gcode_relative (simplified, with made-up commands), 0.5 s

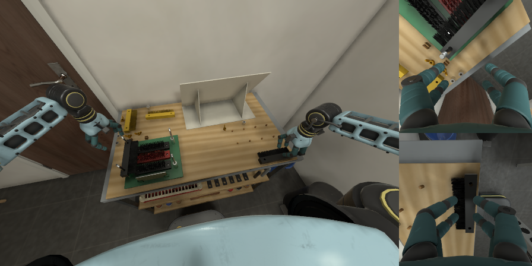R 325 -459 77, 0 1 -100, -100 0 0, 27, tips 18 -21 131, 19 21 131, -19 21 131, -19 -21 131. L 498 294 137, 0 -1 -100, -73 68 -1, 69, tips 19 41 131, 19 -44 130, -19 -41 131, -19 41 131. Base. Head -11 54. Camera 116 -21 609, 57 -11 -81, -20 -98 -1

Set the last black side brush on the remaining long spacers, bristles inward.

T1 G91 G1 X1.5 Y1.4 Z0.2 A-0.1 B0.1 C0.0 S27.1
T2 G91 G1 X28.2 Y25.2 Z-38.6 A-0.1 B0.5 C12.5 S66.7
M100 (base) 0.5 0.4 0.1
